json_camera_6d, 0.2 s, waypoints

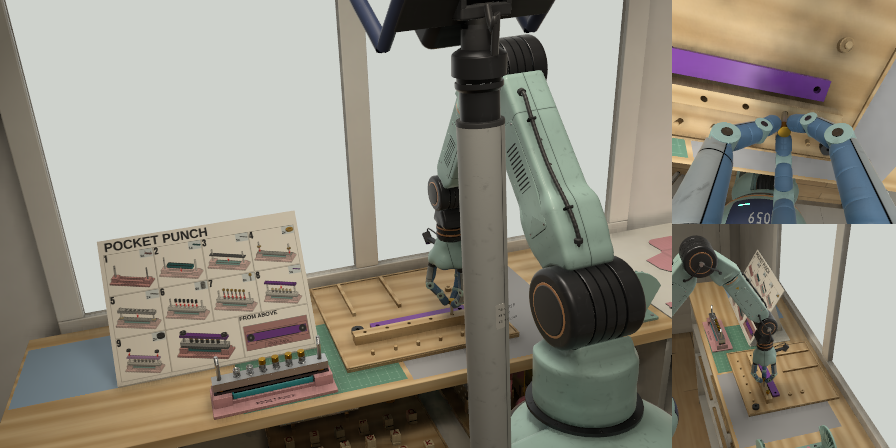R 251 163 1429, 8 92 39, 99 -4 -9, 9, tips 0 -12 146, 11 6 146, -12 6 146. Base. Camera 787, -7 -92 -38
{"arm": {"position": [0.251, 0.163, 1.429], "rotation": [0.070, -0.393, 0.917, 0.995, -0.043, -0.095], "gripper": 0.009, "thumb": [0.000, -0.012, 0.146], "index": [0.011, 0.006, 0.146], "middle": [-0.012, 0.006, 0.146]}, "base": [0.000, 0.000, 0.000]}

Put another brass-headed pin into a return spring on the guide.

{"arm": {"position": [0.185, 0.147, 1.389], "rotation": [0.070, -0.385, 0.920, 0.994, -0.048, -0.096], "gripper": 0.000, "thumb": [0.000, -0.007, 0.144], "index": [0.003, 0.001, 0.142], "middle": [-0.004, 0.002, 0.142]}, "base": [0.000, 0.000, 0.000]}
